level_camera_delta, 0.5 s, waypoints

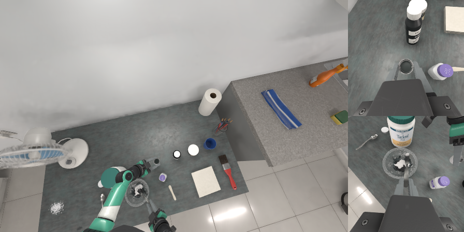R -133 816 -203, -48 80 36, 60 0 80, 11. L -113 852 17, 50 81 31, 53 0 -85, 37. Base. Head 19 69. Camera 943, 0 93 36, 100 0 0

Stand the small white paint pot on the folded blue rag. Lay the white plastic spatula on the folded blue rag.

R649443623513534513489 L514427550500466500488 B500500500
